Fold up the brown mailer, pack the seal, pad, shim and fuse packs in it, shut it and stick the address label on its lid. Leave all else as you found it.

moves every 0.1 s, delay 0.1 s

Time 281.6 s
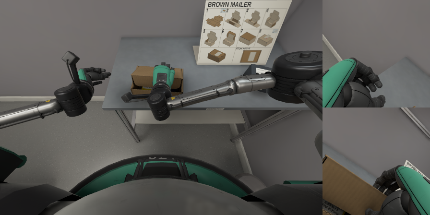C560 R500602342506581559508441580040t515521624i520575625m504576625r487575622l472572609e578554299 L444593343547551572586491450014t515468624i521439625m504439625r488439622l472436609e375550249 E500557

R499505489488501501500t500499500i500501500m500501500r500501500l500501500
R499501490483501502500t500499500m500501500r500501500l500502500 L500500500
R500500493482500502500t500499500i500500499m500501500r500502500l500503500e506495500
R500500496483500502500t500498500i500501500m500501500r500503500l500503500
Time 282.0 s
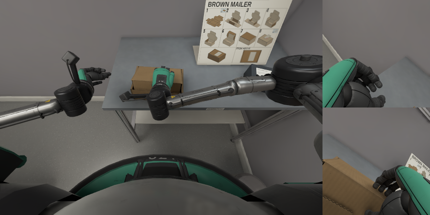C560 R500603337505589545510455589045t515519625i521578626m504579626r487576622l472574609e579556298 L444593343547551572586491450014t515468624i521439625m504439625r488439622l472436609e375550249 E500557

R500501497483500501500i500501500m500501500r500503500
R499503496482500501500t500491500i500507500m500506499r500508500l500512500
R499506495481499502500t500491500i500509500m500508499r500508500l500512500
R500507497484500502500i500508500
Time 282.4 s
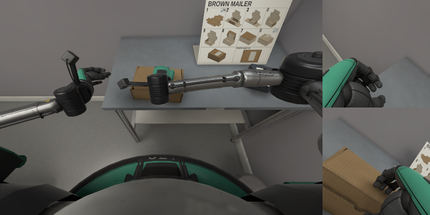C560 R499604335503598521511478597057t515513625i521583625m504586625r487583622l472583610e581554298 L444593342547551572586491450014t515468624i521439625m504439625r488439622l472436609e375550249 E500557

R500507499488500501500i500505500m501504500l500503500
R500505500i501500500
R500503500498500501500t500499500i500497500m500501501
hold
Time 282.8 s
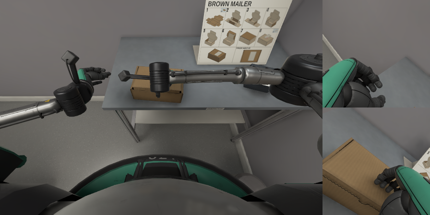C560 R499607334501600508511492599066t515508625i521589625m504590624r487586622l472589609e581555297 L444593343547551572586491450014t515468624i521439625m504439625r488439622l472436609e375550249 E500557

Rm500500501
Ri500499500m500499501
R500503501
R500505501m500498501
R500507500e500499500
